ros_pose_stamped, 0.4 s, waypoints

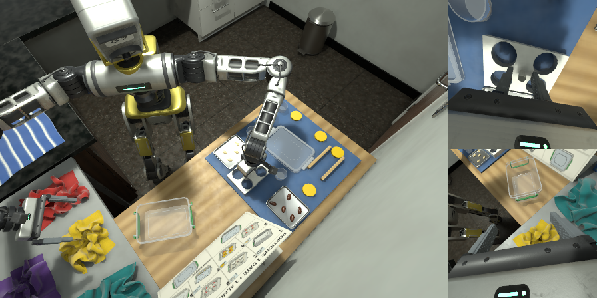R 510 -227 199, -1 71 -71, 100 2 0, 110. L 380 381 43, 0 0 -100, 54 -84 0, 38. Base. Camera 725 230 960, -45 6 -89, 15 99 -1
right_pose: {position: {x: 0.5104, y: -0.2265, z: 0.1990}, orientation: {x: -0.647, y: -0.659, z: -0.268, w: 0.274}}
right_gripper: {position: 0.1100}
left_pose: {position: {x: 0.3804, y: 0.3809, z: 0.0428}, orientation: {x: -0.959, y: -0.283, z: 0.002, w: 0.000}}
left_gripper: {position: 0.0381}
base: {forward: 0.0000, left: 0.0000, turn_left: 0.000}

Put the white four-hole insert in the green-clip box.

right_pose: {position: {x: 0.5104, y: -0.2264, z: 0.1992}, orientation: {x: -0.647, y: -0.660, z: -0.268, w: 0.273}}
left_pose: {position: {x: 0.3804, y: 0.3809, z: 0.0429}, orientation: {x: -0.959, y: -0.283, z: 0.001, w: 0.000}}
left_gripper: {position: 0.0240}
base: {forward: -0.0001, left: 0.0000, turn_left: 0.000}
